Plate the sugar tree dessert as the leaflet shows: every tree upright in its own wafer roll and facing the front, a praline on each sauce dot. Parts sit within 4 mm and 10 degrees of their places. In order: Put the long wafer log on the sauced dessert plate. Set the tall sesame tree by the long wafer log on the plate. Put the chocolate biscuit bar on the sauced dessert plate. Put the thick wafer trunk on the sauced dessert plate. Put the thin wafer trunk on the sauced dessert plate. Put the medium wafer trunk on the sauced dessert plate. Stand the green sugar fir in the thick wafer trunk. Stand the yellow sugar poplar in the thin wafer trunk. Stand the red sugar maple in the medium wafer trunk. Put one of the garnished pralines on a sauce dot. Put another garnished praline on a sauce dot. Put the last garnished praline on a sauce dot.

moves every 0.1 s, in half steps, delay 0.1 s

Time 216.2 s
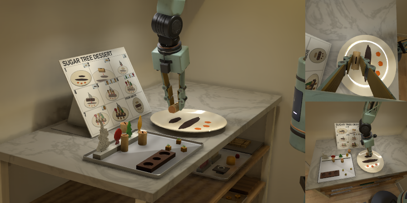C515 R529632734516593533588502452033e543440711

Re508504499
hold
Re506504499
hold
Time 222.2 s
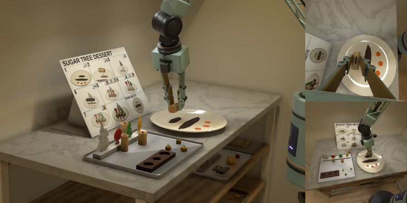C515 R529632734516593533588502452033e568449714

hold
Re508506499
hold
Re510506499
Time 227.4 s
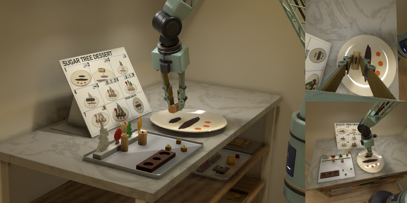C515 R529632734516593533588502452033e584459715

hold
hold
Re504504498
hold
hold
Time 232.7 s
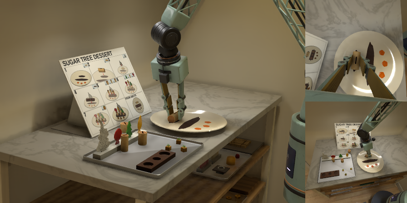C515 R529641734517593533587501451033e578465715

hold
hold
hold
hold
R500488500
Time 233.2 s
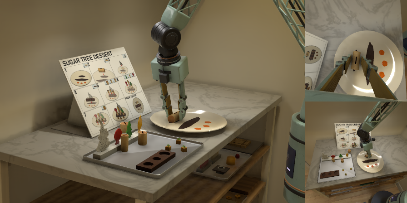C515 R529641734517593533587502451044e578465714

R500474500
R500454496
R495444487500500502500
R481444466496500502500
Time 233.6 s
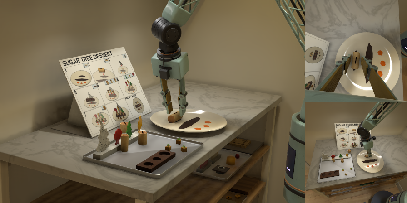C515 R529636734517593533587502451044e582462715

R465450448492500503500
R454458437490500503500
R453462431490500503500
R449466428487500505500
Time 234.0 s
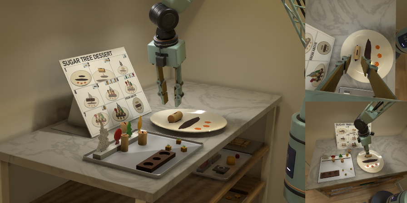C515 R523625724514595529587502452044e589458712

R449466430487500505503
R451466429487500505500
R451472427487500505495
R452478425489500505500
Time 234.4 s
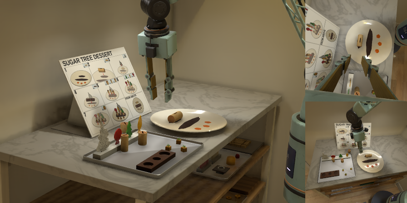C515 R512617709511597522587501452047e589458709

R452486423489500505490
R452492419489500505500
R452494421491500505497
R454498421492500503500
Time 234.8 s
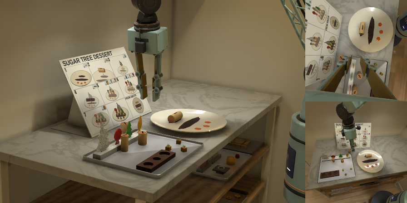C515 R502613693508598516587501452037e586460703

R454500423492500503497
R454498421489500505500
R454496421491500505497
R454494419491500505500
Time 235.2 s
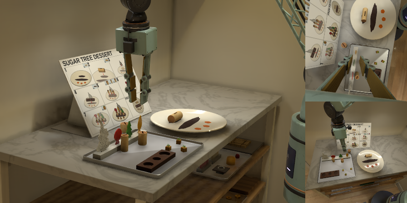C515 R492612676506599512587500452031e581465696

R454496419491500505497
R456496419489500505500
R456496419489500505500
R452500421491500505500
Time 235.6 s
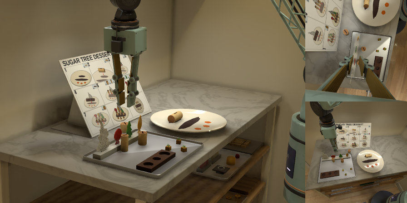C515 R482610659504600508587500451026e575470689

R454504421493500505500
R459510427
R468514438496500504500
R475512455
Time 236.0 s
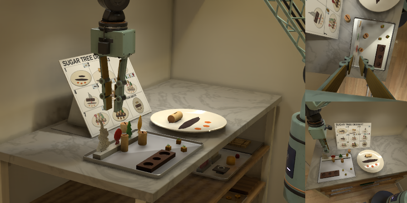C515 R473610643502600505587500451026e569477682

R483510470
R490504483
hold
hold
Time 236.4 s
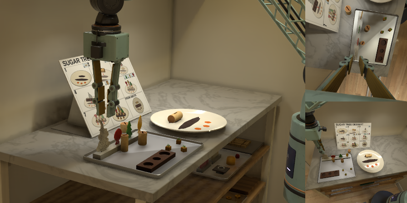C515 R469612636501600504587501451026e566482678

hold
R498508500
R496514500
R494522497
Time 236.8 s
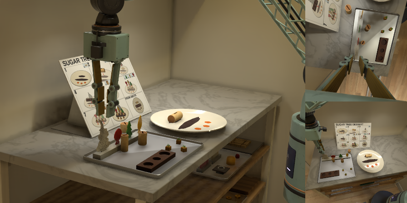C515 R469613636501600503587501451026e566482678

R494528497498500500500
R496536498
R498542502498500502503
R500542500500500502503
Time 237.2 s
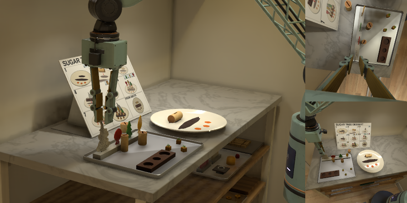C515 R467618635501600502587500451026e563484677

R498540500500500502496
R500538500
R502534502500500500491
R500524500
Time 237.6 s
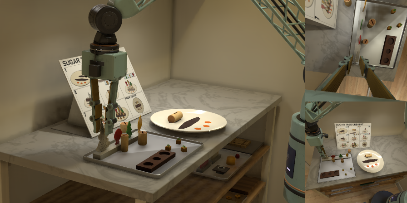C515 R467628635501600502587501451024e561487676

R498514498
R500506500
hold
hold
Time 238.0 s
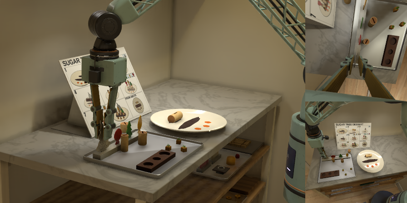C515 R467631635501600502587500451020e559489676

hold
R500500500500500500497
R502500498500500500494
hold
R502500498
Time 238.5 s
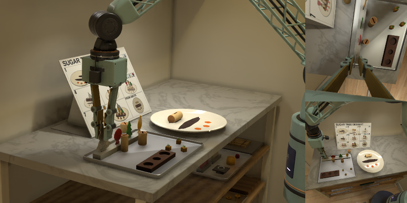C515 R468631635501600502587500451020e560489676

R502500500500500500504
hold
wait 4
R500500500500500500486
hold
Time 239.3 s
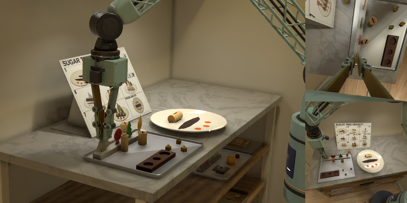C515 R468631635501600502587501451014e560488676

hold
hold
hold
hold
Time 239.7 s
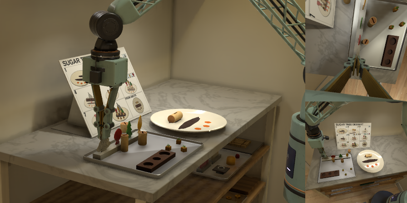C515 R468631635501600502587501451002e560488676

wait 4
R500496500
R500492500
R500486500
R500482500
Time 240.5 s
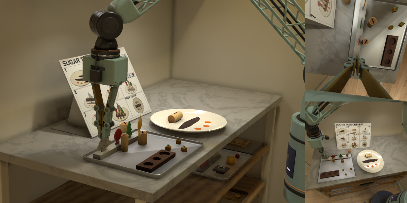C515 R468630635501600502587501451001e560488676

R500464500
R500444500
R502426500
R504422504
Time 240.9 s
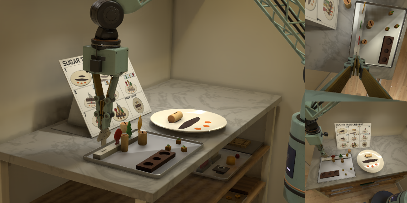C515 R468621635500600502587501451001e563485677

R510426519
R518438536
R530464555
R541486569
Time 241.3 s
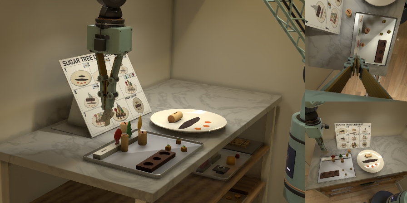C515 R471606641500600502587501451001e569477681

R545498573
R547498571
R545500571
R543500573
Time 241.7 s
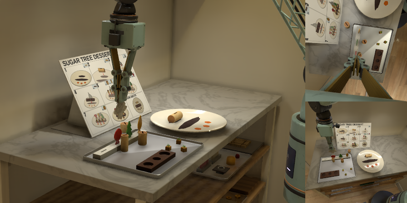C515 R481606656499600501587501451001e578468690

R541500573
R541500573
R543502573502498498500
R545500573
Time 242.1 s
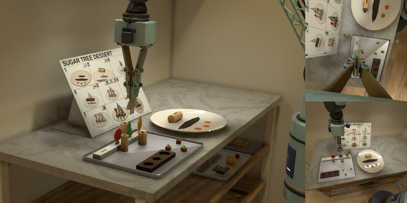C515 R490606671500600501587501452001e585461699

R543498573
R543498573
R543500573
R545498573
